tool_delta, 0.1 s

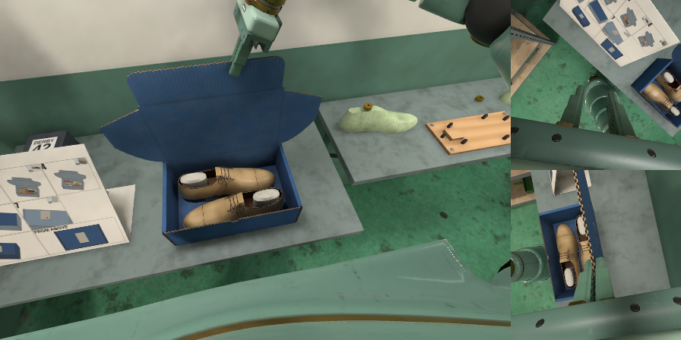R -41 287 431, -41 91 -8, -20 0 98, 3. L -489 195 45, -4 99 16, 76 -8 65, 30. Base. Head -12 57. Camera 677, 0 84 54, 100 0 0

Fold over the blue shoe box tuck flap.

R500497500495500497498 L500500500 E499500
